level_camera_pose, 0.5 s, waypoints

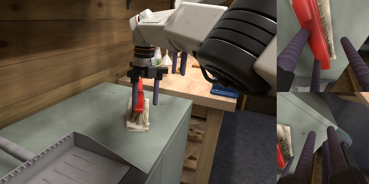R 180 222 829, 0 100 0, 55 0 84, 30. L 24 285 647, 0 100 0, 100 0 -2, 76. Camera 340, 2 36 93, 100 -5 0
R545556457500600500555500584030 L506571412500600500600500498076

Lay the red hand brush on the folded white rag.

R545556457500600500554499584030 L510558410
